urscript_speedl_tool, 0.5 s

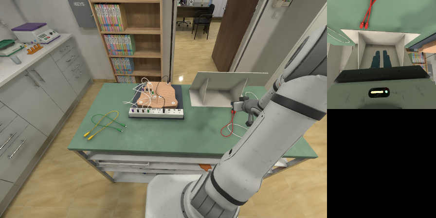R 422 545 535, -1 64 77, -99 9 -8, 9. Base. Head 0 48. Camera 690, 0 74 67, 100 0 0

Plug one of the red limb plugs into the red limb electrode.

speedl(in_tool([0.042, -0.085, 0.027, 0.41, -0.11, 0.52]), a=5)
rq_move(233)
set_base([0.000, 0.000, 0.000])
set_head([0.00, 0.00])
